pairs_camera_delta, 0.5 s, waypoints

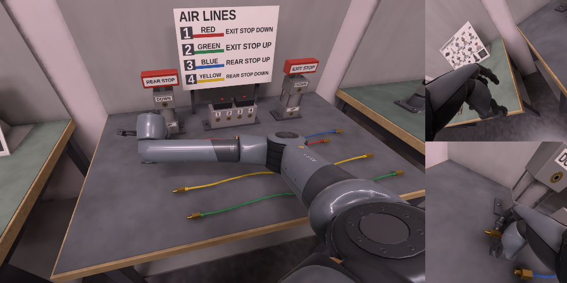R -204 27 712, -16 72 68, 7 -68 73, 5, tips 17 30 106, 25 59 109, 6 44 68, -13 40 60. L -512 188 283, 0 74 67, 47 59 -65, 38, tips 17 -9 123, 27 -84 125, 6 -44 75, -13 -40 67. Base. Head -28 42. Camera 493, 0 -74 -67

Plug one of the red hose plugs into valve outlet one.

R: position x=+1 y=-8 z=-5 rotation rx=+0.0 ry=+0.1 rz=-0.1 grip=-5 thumb thumb_x=+0 thumb_y=+3 thumb_z=-1 index index_x=+0 index_y=-4 index_z=-2 middle middle_x=+0 middle_y=+1 middle_z=-4 ring ring_x=+0 ring_y=+1 ring_z=-3 | L: position x=+0 y=+0 z=+1 grip=+1 thumb thumb_x=+0 thumb_y=+0 thumb_z=+0 index index_x=+0 index_y=+0 index_z=+0 middle middle_x=+0 middle_y=+0 middle_z=+0 ring ring_x=+0 ring_y=+0 ring_z=+0 | base forward=+0 left=+0 turn_left=+0.0 | head pan=+0.1 tilt=+0.0
